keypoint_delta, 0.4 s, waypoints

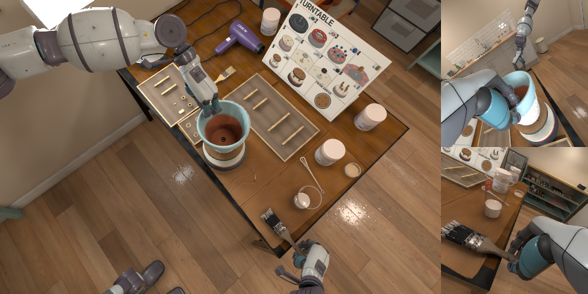R 267 927 -58, -11 99 11, 78 2 62, 9, tips 22 44 152, 34 74 154, 9 74 153. L -54 699 381, 10 99 -10, -69 14 71, 0, tips 22 -48 152, 34 -67 154, 9 -67 154. Base. Camera 1695, -1 94 34, 100 1 0

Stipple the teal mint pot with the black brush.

R500500500497500497504501503t500499500i500501500m499501500 L500501500500500500500500500t502475490i497510495m499513493 B500500500
